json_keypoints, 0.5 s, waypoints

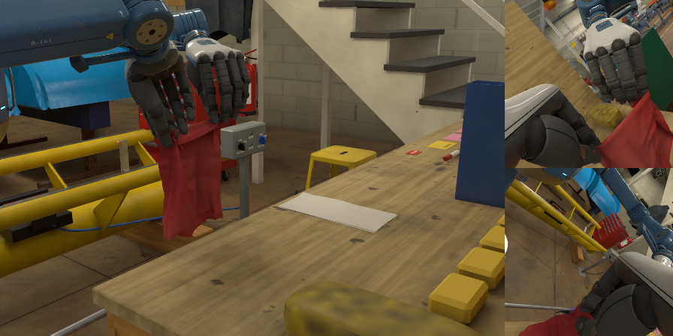R 619 -390 1130, 25 19 -95, -23 97 13, 0, tips 23 50 175, 30 70 178, 5 66 176, -17 70 173, -39 72 155. L 723 -277 1145, 17 -36 -92, -27 88 -40, 0, tips 20 -54 179, 28 -71 178, 6 -70 179, -17 -70 172, -39 -73 156. Camera 681 -1382 1345, 10 96 -28, 99 -11 -1
{"right": {"points": [588.2, -412.6, 1243.9, 620.8, -399.4, 1128.7, 616.3, -380.1, 1131.4], "thumb": [22.7, 49.9, 174.7], "index": [29.9, 70.5, 178.1], "middle": [5.4, 65.8, 176.1], "ring": [-17.5, 70.0, 172.9], "little": [-38.8, 72.5, 155.4]}, "left": {"points": [702.8, -233.7, 1255.4, 720.2, -268.4, 1141.4, 725.5, -286.0, 1149.3], "thumb": [19.7, -53.9, 178.6], "index": [28.4, -71.3, 178.1], "middle": [6.2, -70.5, 178.8], "ring": [-17.5, -70.0, 172.2], "little": [-38.7, -72.9, 155.5]}}

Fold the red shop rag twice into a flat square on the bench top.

{"right": {"points": [586.1, -414.7, 1242.4, 617.8, -401.7, 1127.0, 613.1, -382.5, 1129.6], "thumb": [23.7, 67.8, 168.4], "index": [28.4, 56.3, 172.4], "middle": [5.9, 63.5, 174.6], "ring": [-17.5, 70.7, 172.9], "little": [-38.7, 72.9, 155.4]}, "left": {"points": [708.3, -229.0, 1255.6, 726.9, -263.0, 1141.6, 732.3, -280.6, 1149.4], "thumb": [24.4, -90.1, 165.0], "index": [28.1, -55.0, 172.0], "middle": [6.1, -62.5, 174.1], "ring": [-17.5, -70.4, 172.2], "little": [-39.1, -73.4, 155.5]}}
